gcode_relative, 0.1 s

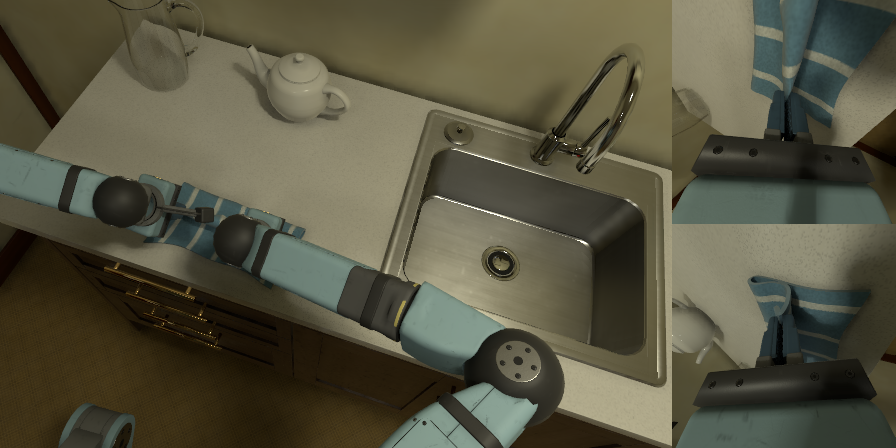R 588 -136 55, 48 -3 -88, -88 4 -48, 4. L 587 55 57, 49 -2 -87, -87 4 -49, 5. Camera 232 -321 840, 48 9 -87, 31 -95 7

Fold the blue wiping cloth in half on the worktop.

T1 G91 G1 X-10.7 Y1.0 Z-6.2 A-0.3 B-1.2 C0.0 S0.0
T2 G91 G1 X-10.7 Y0.2 Z-6.6 A-0.2 B-1.2 C0.0 S0.0
